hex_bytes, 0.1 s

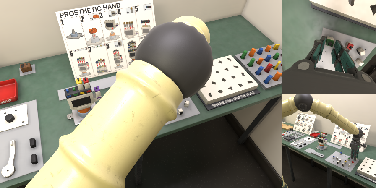R 160 711 639, 0 100 0, 35 0 -94, 28. Base. Camera 751, 2 78 62, 100 -2 0

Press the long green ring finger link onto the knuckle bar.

7FF7F77FF800800800E41800800800
